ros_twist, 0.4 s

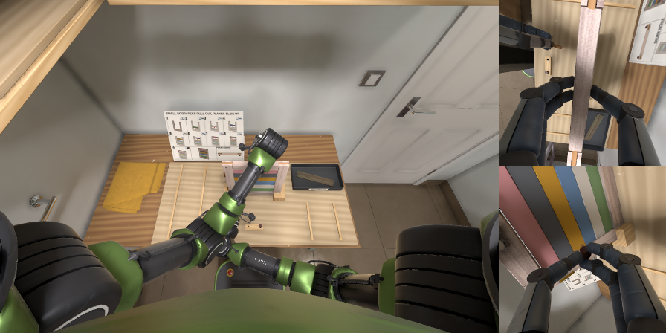R 420 50 244, 81 -7 -59, -54 29 -79, 0, tips 0 -8 143, 12 15 147, -12 0 143. L 513 -23 329, -5 19 -98, 100 1 -5, 16, tips 0 16 144, 12 -17 146, -12 -17 146. Base. Head 0 60. Camera 99 -1 1042, 49 0 -87, 0 -100 0

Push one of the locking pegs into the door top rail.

right_twist: {linear: {x: 0.027, y: 0.063, z: 0.122}, angular: {x: -0.65, y: -0.76, z: 0.30}}
right_gripper: {position: 0.000}
right_thumb: {thumb_x: 0.000, thumb_y: 0.000, thumb_z: 0.000}
right_index: {index_x: 0.000, index_y: -0.002, index_z: 0.000}
right_middle: {middle_x: 0.000, middle_y: 0.000, middle_z: 0.000}
left_twist: {linear: {x: 0.000, y: 0.000, z: 0.000}, angular: {x: 0.00, y: 0.00, z: 0.00}}
left_gripper: {position: 0.001}
left_thumb: {thumb_x: 0.000, thumb_y: 0.000, thumb_z: 0.000}
left_index: {index_x: 0.000, index_y: 0.000, index_z: 0.000}
left_middle: {middle_x: 0.000, middle_y: 0.000, middle_z: 0.000}
cmd_vel: {linear: {x: 0.000, y: 0.000}, angular: {z: 0.000}}
head: {pan: 0.00, tilt: 0.00}
